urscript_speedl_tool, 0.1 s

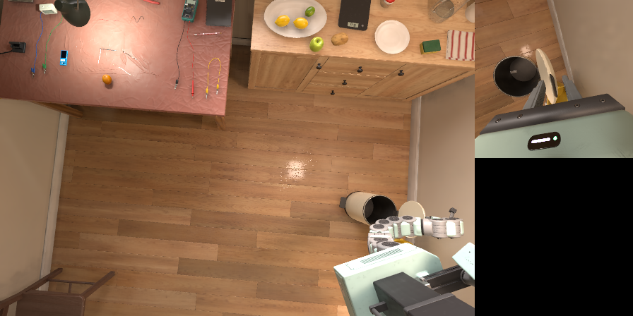R 1180 1584 -286, 27 96 -3, 95 -27 -17, 42. Base. Camera 2251, 0 100 6, 100 0 0

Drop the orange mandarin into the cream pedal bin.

speedl(in_tool([0.267, -0.046, -0.107, -0.02, 0.28, -0.04]), a=5)
rq_move(151)
set_base([0.000, 0.000, 0.00])
